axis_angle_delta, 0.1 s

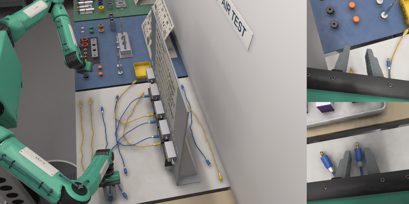R 455 -345 16, 0 -57 -82, -100 1 -1, 27. L 417 358 201, 24 52 -82, 90 -43 0, 32. Base. Camera 540 -935 1355, 13 64 -76, 98 -19 0

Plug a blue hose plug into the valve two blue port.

right position: 0.0 0.0 0.0; gripper: 0.0
left position: 0.0 0.0 0.0; rotation: -0.25 0.40 -0.88 0.2
base: 0.0 0.0 0.0
